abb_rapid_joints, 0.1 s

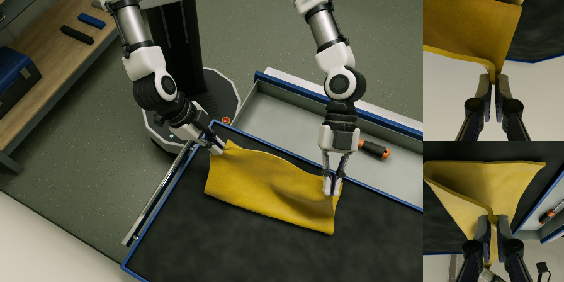R joints 126 -13 71 51 -41 -77, 728 -36 1067, 30 46 -83, -81 58 3, 6. L joints 107 -1 35 47 -27 -58, 911 166 1088, 74 -34 -58, 42 91 0, 4. Torso joints 700. Camera 1087 -117 1766, -47 9 -88, 28 96 -5
T_ROB_R: MoveAbsJ [126.4,-12.6,70.6,50.5,-41.1,-77.5], vmax, fine, tool0;
T_ROB_R: g_MoveTo 5.9;
T_ROB_L: MoveAbsJ [106.6,-0.8,35.0,46.6,-27.2,-57.7], vmax, fine, tool0;
T_ROB_L: g_MoveTo 3.7;
Set_torso [699.7];

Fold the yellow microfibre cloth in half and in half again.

T_ROB_R: MoveAbsJ [127.9,-12.1,70.2,46.7,-40.9,-73.1], vmax, fine, tool0;
T_ROB_R: g_MoveTo 6.8;
T_ROB_L: MoveAbsJ [106.0,-0.5,33.9,48.6,-27.1,-59.3], vmax, fine, tool0;
T_ROB_L: g_MoveTo 0.0;
